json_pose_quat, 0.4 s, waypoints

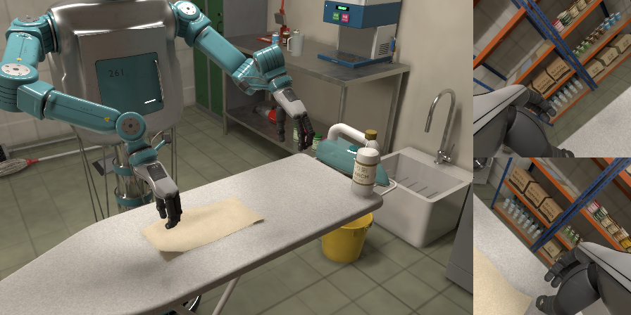R 604 -122 989, 0 0 -100, 100 6 0, 25, tips 15 27 124, 21 66 125, 4 67 126. L 620 236 1096, 7 1 -100, -100 -4 -7, 60, tips 15 -9 125, 21 -84 125, 4 -84 125. Camera 1356 -431 1564, -74 49 -46, 56 83 0
{"right": {"position": [0.604, -0.122, 0.989], "rotation": [0.002, 0.684, 0.729, 0.001], "gripper": 0.025, "thumb": [0.015, 0.027, 0.124], "index": [0.021, 0.066, 0.125], "middle": [0.004, 0.067, 0.126]}, "left": {"position": [0.620, 0.236, 1.096], "rotation": [0.030, -0.721, 0.692, -0.022], "gripper": 0.060, "thumb": [0.015, -0.009, 0.125], "index": [0.021, -0.084, 0.125], "middle": [0.004, -0.084, 0.125]}}

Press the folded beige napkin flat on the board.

{"right": {"thumb": [0.015, 0.026, 0.125], "index": [0.021, 0.067, 0.126]}, "left": {"position": [0.641, 0.376, 1.124], "rotation": [0.076, -0.778, 0.621, -0.051], "index": [0.021, -0.085, 0.125]}}
